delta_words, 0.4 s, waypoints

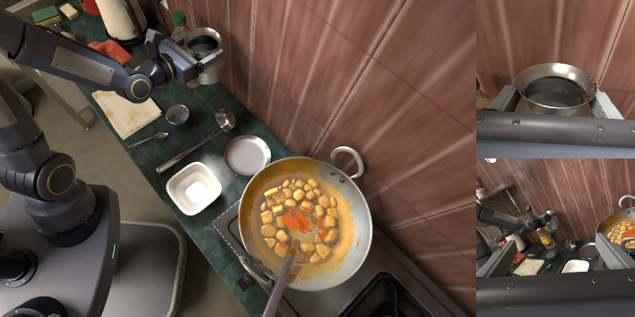R -179 414 -74, 29 7 95, 90 33 -30, 110. L -86 549 552, 68 17 71, 72 1 -69, 84. Camera 841, 0 92 39, 100 0 0

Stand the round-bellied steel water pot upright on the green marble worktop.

R right 0 tipaway 0 L left 8 down 112 away 39 tipaway 1 ccw 2 tipright 1 close 8
